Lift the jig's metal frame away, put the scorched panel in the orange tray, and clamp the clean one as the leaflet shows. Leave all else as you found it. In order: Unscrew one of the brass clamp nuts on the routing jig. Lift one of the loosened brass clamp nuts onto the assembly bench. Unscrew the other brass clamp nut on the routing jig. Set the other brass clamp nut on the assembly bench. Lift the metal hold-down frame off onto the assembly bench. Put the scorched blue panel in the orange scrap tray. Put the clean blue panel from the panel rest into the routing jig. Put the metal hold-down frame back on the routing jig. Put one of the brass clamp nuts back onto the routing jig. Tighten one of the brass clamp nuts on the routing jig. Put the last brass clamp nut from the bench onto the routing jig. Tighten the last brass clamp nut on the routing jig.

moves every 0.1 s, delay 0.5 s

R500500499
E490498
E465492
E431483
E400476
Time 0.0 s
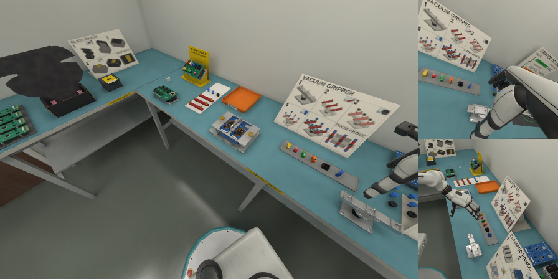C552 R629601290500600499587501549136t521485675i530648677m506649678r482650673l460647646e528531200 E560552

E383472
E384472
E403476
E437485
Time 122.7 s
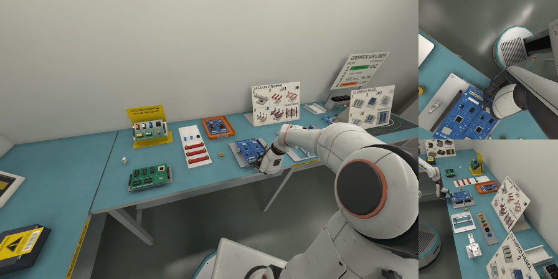C542 R570653380476563574510577437000t521556676i534576677m509576678r486557587l470557578e551535267 E518542

R501493498513501504500
R501492498514501504500i497487494r499502498l500501499
R501492499515501504500
R501492500516501504500
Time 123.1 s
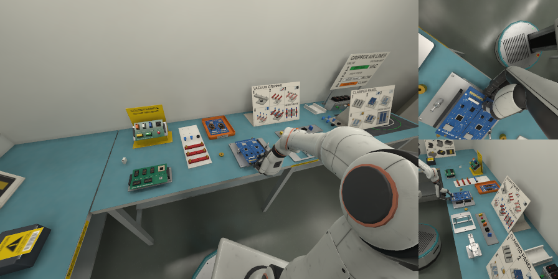C542 R570652380475555580507583445000t521556676i533574677m508576677r486558583l470558575e550534263 E518542

R501491501516501504500
R501491501515501504500
R502490500510501503500
R502490500505500501500
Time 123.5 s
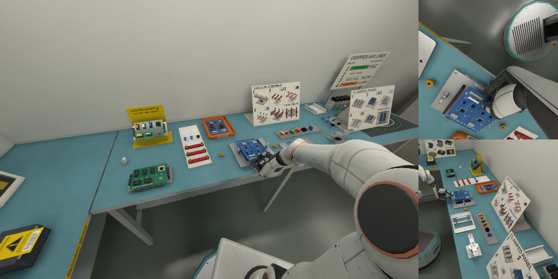C542 R570648381474535590501593464000t521556676i534573676m508574676r486560580l469559573e549533257 E518542

R503495503504500498500
R506504506505501496500
R505507506504501496500i496488495m499487493r500501499
R504505503503501497500
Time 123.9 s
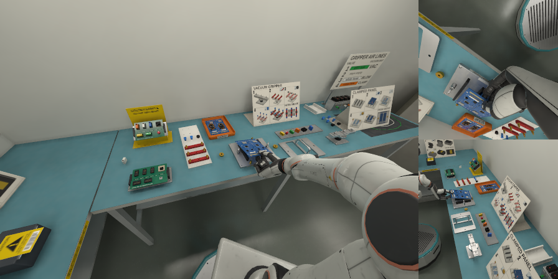C542 R570643381474515595496598483000t521556676i534573676m508573676r486560580l469560573e549532255 E518542

R502502501
hold
R500499500
R500499500
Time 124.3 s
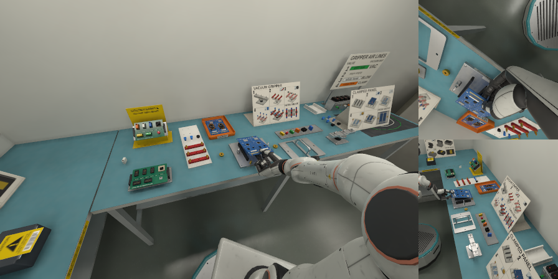C542 R572643384475511596500599489000t521556676i534573676m508573676r486560580l469560573e550533257 E518542

hold
R500499500501500500500
hold
Rt504534484m501488494
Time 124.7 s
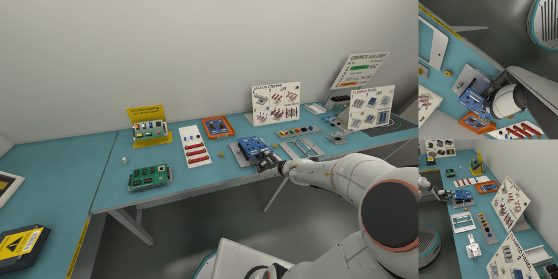C542 R573644384476510596501599490000t521556676i533574677m507573676r486561579l469560572e550533258 E518542

hold
R502500498
R503500497
R502502498500501500500
R501503499
